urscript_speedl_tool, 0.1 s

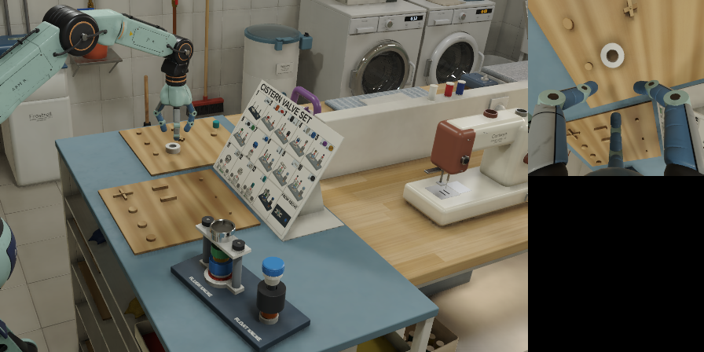R -212 800 1713, 0 100 0, 94 0 -35, 60, tips 0 -38 146, 32 19 146, -33 19 147. Base. Camera 902, 3 48 88, 100 -6 0

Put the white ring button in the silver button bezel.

speedl(in_tool([0.082, -0.058, 0.061, 0.00, 0.00, 0.00]), a=5)
rq_move(148)
set_thumb([0.000, 0.000, 0.000])
set_index([0.000, 0.000, 0.000])
set_middle([0.000, 0.000, 0.000])
set_base([0.000, 0.000, 0.00])
